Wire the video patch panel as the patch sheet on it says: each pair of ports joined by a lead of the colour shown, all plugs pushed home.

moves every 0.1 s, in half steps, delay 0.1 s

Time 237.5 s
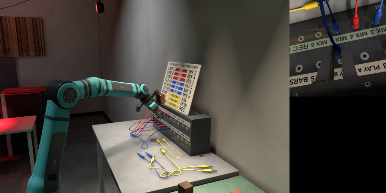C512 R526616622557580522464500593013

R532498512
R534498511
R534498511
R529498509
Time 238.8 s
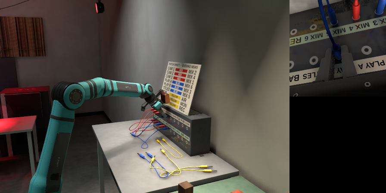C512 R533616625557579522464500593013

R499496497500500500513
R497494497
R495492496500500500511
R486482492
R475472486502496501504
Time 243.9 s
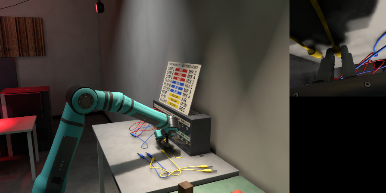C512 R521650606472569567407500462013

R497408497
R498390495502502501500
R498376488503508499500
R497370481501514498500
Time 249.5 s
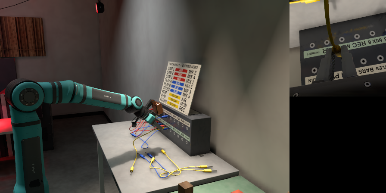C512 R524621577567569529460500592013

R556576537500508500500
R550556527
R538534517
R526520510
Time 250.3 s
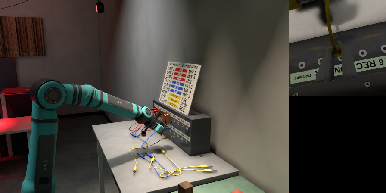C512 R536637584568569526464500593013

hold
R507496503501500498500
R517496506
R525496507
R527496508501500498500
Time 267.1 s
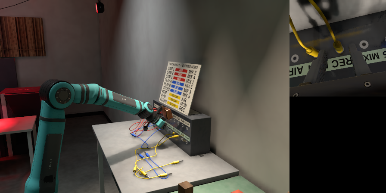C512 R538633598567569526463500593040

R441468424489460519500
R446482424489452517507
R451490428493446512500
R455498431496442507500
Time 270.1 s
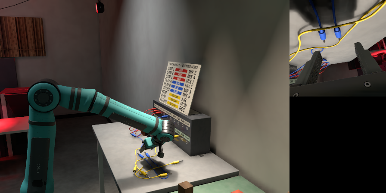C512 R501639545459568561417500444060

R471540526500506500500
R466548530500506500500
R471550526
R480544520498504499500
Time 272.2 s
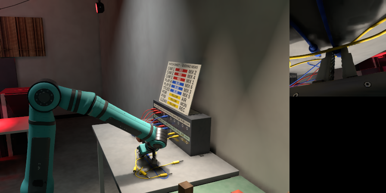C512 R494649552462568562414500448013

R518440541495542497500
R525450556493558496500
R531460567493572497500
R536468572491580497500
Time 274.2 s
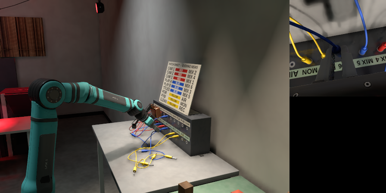C512 R521633604564572528460500591013

R527512518
R517506507
hold
hold
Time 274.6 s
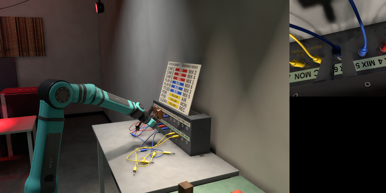C512 R527636609569568526464500593013

hold
hold
hold
hold
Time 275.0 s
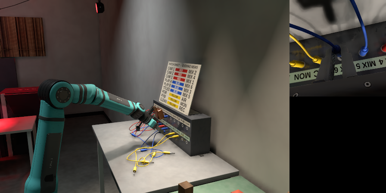C512 R527637609569568526464500593013

R499496497
hold
hold
hold
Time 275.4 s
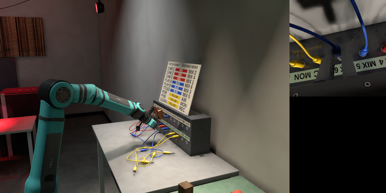C512 R527637609569568526464500593013

hold
hold
hold
hold
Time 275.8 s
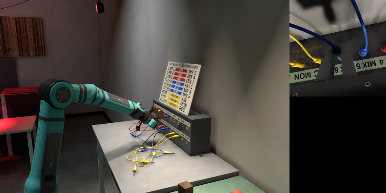C512 R527637609569568526464500593013

hold
hold
hold
hold
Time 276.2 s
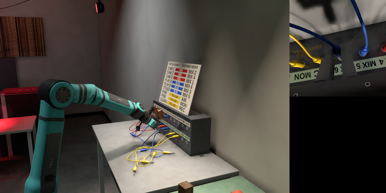C512 R527637609569568526464500593013

R506496500503500497500
R514496503504502495500
R521496506
R525496507
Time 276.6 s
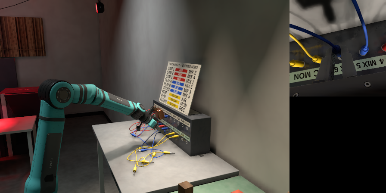C512 R528637609569567526465500594013

R531496509501500498500
R534496511
R534494513
R534494513
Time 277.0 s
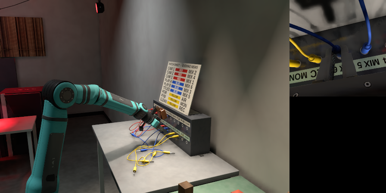C512 R533637611570566526465500594013

R528496510
R527496508
hold
hold
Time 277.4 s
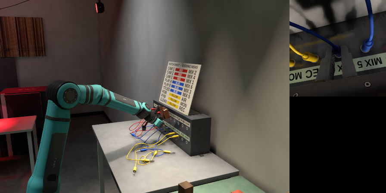C512 R537637612570567526465500594013

R503496499
R497496497
R495496496
hold
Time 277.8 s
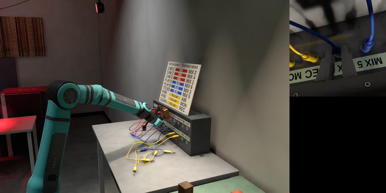C512 R537637612570567527465500594013

hold
hold
hold
hold
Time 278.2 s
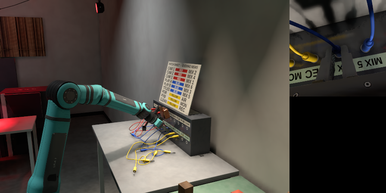C512 R537637612570566527464499593013

hold
hold
hold
hold
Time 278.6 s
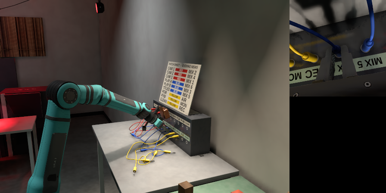C512 R537637612570566527464499593013

hold
hold
hold
hold
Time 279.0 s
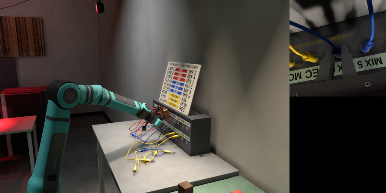C512 R537637612570566527464499593013

hold
hold
hold
hold
R497496497500502500510
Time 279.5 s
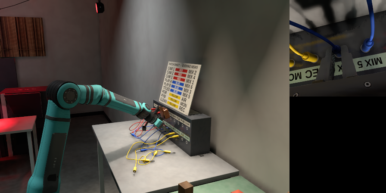C512 R537637612570566527464499593013

R499496497500502500514
R497494497
R495492496501500498504
R485480490
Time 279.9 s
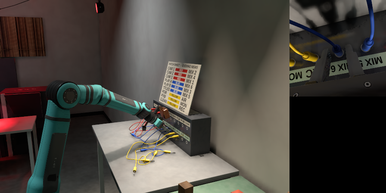C512 R537636612570566527465499594027

R473466481500498500512
R460448464499494502500
R450434445498488506522
R447422422497482507500
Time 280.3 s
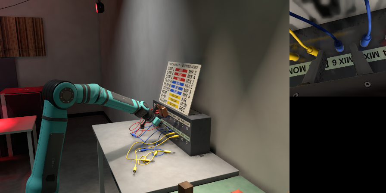C512 R533632610570566527464500593043

R445416402496476509525
R450414386493472510500
R450414378492470512519
R451414376491468513500
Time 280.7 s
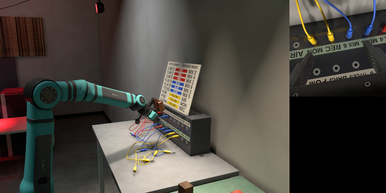C512 R525619595563570534453500588089

R451412375491466511505
R451412374491466511500
R452412373492466511500
R452414373490468512500
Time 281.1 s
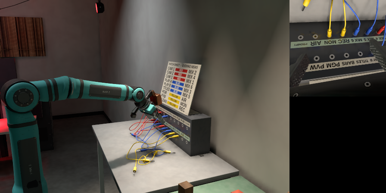C512 R516605574551576541437500577110

R452414374488468511500
R454422384489470509500
R461430398490474507500
R470448421492480506500
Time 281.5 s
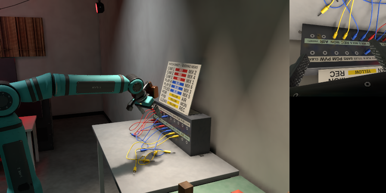C512 R508591552538581545423500564110

R479462443494486505500
R489480468
hold
hold
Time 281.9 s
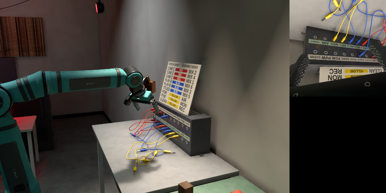C512 R504583542531583546417500556110

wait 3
R497498499
hold
hold
R492506510500496500496
R487516523500490500487
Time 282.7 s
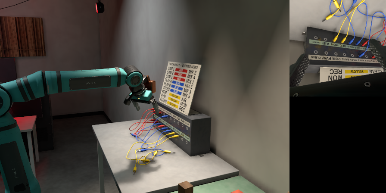C512 R504583541531583546417500556110

R473532547502482499500
R465546568503476498488
R452560590505468497500
R446570604505462497487
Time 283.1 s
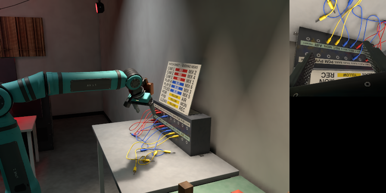C512 R501588548527583548413500549085

R440576613506458499500
R439580616506456499491
R437580616508456499500
R437580616508456500497
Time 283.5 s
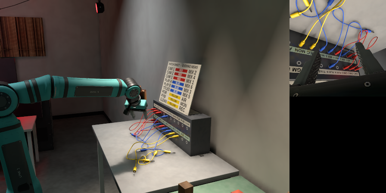C512 R492601566517581556404501528063

R437580614508456500500
R436578613508456501500
R436580614508456501500
R437580614508456502500
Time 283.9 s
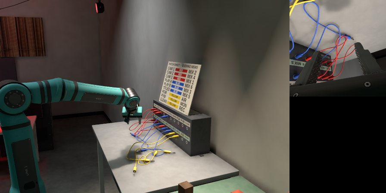C512 R482615586502579561400501502060

R435580613508456502500
R438578610508458503500
R442570602508462503500
R450562589507466504500
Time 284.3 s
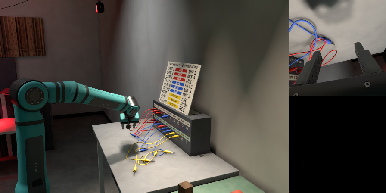C512 R471629605485577562403500477060

R462546566506474502500
R472532545504480501500
R482514523
hold
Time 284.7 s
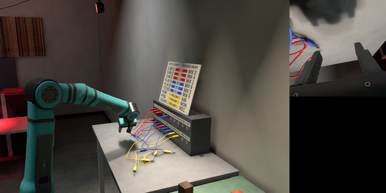C512 R464638618474575561408500461060

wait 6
R499496497
hold
hold
R495508511500500500476
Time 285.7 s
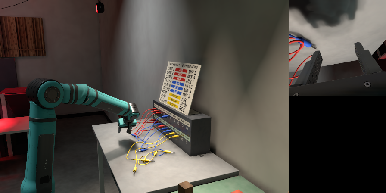C512 R463639620473575561409500459060

R490520526
R487534544502502501500
R490540552
R511532549
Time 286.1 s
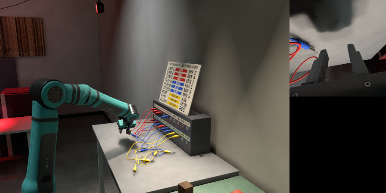C512 R462643625473574561409500459036

R533518539
R553506530
R559502524
R560500522
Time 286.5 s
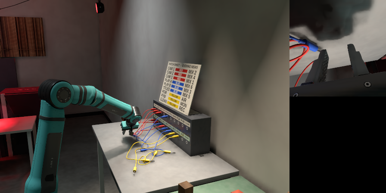C512 R468647632473574561408500460036

R558502521
R547510516
R532520512
R515524505
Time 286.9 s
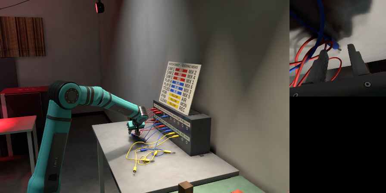C512 R477648635473574561408500460036

R506522501
R501514498
hold
hold
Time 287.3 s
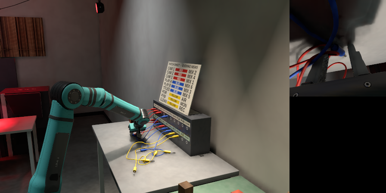C512 R479652636473574561408500460036

hold
R498498499500500500464
hold
hold
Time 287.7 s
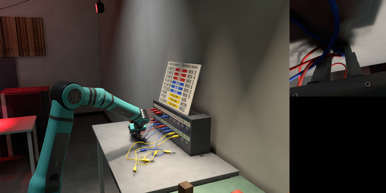C512 R479652636473574562408500460017

hold
hold
R497500497
hold
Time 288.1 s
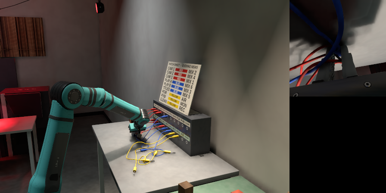C512 R479652636473574562408500460013

hold
hold
hold
hold
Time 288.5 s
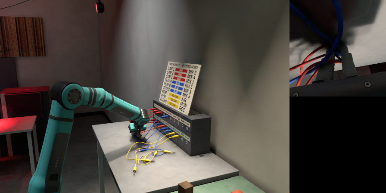C512 R479652636473574562408500460014

R493492497
R485484494
R470474489
R453466482
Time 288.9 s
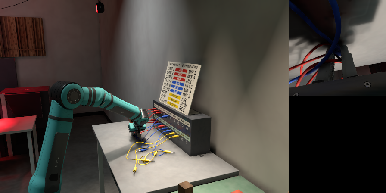C512 R478651635473574562408500460014

R432462475
R415460470
R407450468499498502500
R411438468498500504500
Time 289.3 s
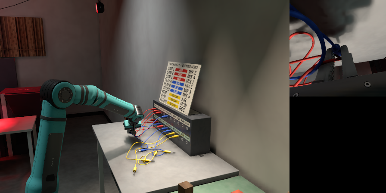C512 R470644631476574563407502462014

R454424470499514502500
R496414468501532503500
R538412466501552503500
R570414463502568501500
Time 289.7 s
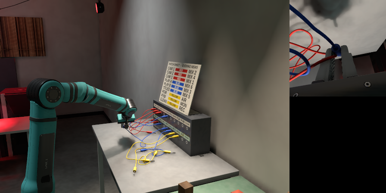C512 R463632627480574564405500470014

R598420460500582500500
R612426460500588498500
R618436461500588498500
R615444460502586496500
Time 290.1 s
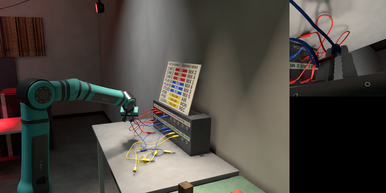C512 R479620621509575566401499515014

R612454460501582496500
R608464458501580497500
R608472457501580497500
R610478453501584497500
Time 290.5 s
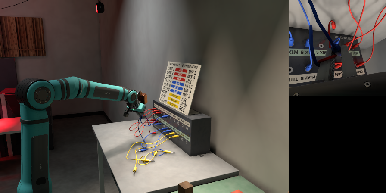C512 R498613616538575555418499558014

R608482453499582496500
R605486455499576496500
R595492459498562496500
R579498464498548496500
